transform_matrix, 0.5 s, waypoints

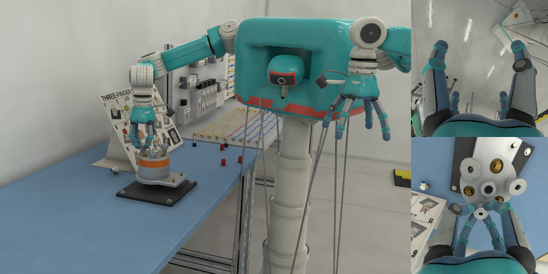R 460 -267 147, 0 0 -100, 100 -4 0, 17, tips 0 -14 123, 17 0 122, 0 16 123, -13 0 123. L 337 366 305, 0 0 -100, 0 -100 0, 126, tips 0 73 123, 73 0 123, 0 -73 123, -73 0 123. Base. Camera 1255 792 536, -69 -68 -26, -71 71 3
right matrix: 0.038 0.999 -0.002 0.460 0.999 -0.038 -0.004 -0.267 -0.004 -0.002 -1.000 0.147; gripper: 0.017; thumb: 0.000 -0.014 0.123; index: 0.017 0.000 0.122; middle: 0.000 0.016 0.123; ring: -0.013 0.000 0.123
left matrix: 1.000 0.001 0.000 0.337 0.001 -1.000 0.000 0.366 0.000 0.000 -1.000 0.305; gripper: 0.126; thumb: 0.000 0.073 0.123; index: 0.073 0.000 0.123; middle: 0.000 -0.073 0.123; ring: -0.073 0.000 0.123
base: 0.000 0.000 0.000

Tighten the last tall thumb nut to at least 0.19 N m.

right matrix: 0.942 0.335 -0.002 0.461 0.335 -0.942 0.000 -0.264 -0.002 0.000 -1.000 0.148; gripper: 0.002; thumb: 0.000 0.011 0.106; index: -0.015 0.000 0.100; middle: 0.000 -0.020 0.097; ring: 0.019 0.000 0.098
left matrix: 1.000 0.001 0.000 0.337 0.001 -1.000 0.000 0.367 0.000 0.000 -1.000 0.305
